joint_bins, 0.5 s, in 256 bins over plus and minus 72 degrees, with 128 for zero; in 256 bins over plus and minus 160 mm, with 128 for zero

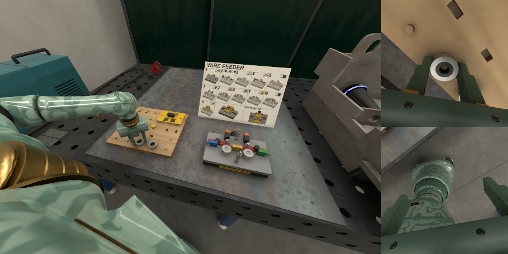R joints 136 50 -88 123 -98 126 -147, 334 -195 333, 0 0 -100, 0 -100 0, 110. L joints 115 99 -122 123 106 -93 -67, 320 455 37, 0 0 -100, 85 -53 0, 38. Torso joints 304. Base. Head 35 44. Camera 147 47 493, 59 41 -70, 57 -82 0

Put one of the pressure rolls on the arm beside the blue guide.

128 128 128 128 128 128 128 255 129 127 135 131 136 119 134 67 128 128 128 128 128 128
